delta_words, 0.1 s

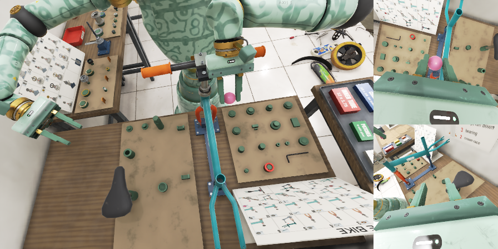R -399 424 194, 79 50 -35, -40 0 -92, 45. L 70 417 277, 5 86 -50, -99 0 -11, 34. Base. Camera 787, -11 90 43, 99 13 0

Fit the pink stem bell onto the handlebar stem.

R right 0 L left 25 up 29 away 32 tipaway 0 close 32 B500500500
